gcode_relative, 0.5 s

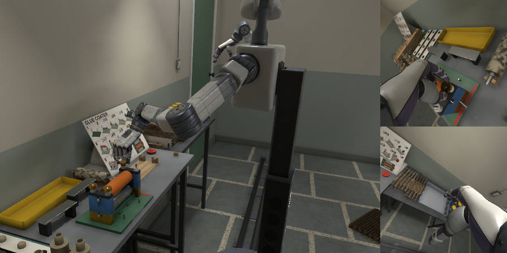R 340 -423 515, 0 0 -100, 100 0 0, 96, tips 15 -12 123, 21 106 124, 4 106 125, -13 107 122, -28 104 102. L 478 424 163, 0 0 -100, -42 -91 0, 7, tips 4 -32 125, 26 -64 126, 6 -44 70, -10 -42 62, -22 -40 57. Base. Camera -241 1412 701, 37 -88 -30, -91 -40 4

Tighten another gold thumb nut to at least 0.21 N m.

T2 G91 G1 X0.0 Y0.0 Z0.0 A0.0 B0.0 C0.0 S7.0
T2 M100 (thumb) -8.6 16.0 2.1
T2 M100 (index) 7.7 -15.5 3.5
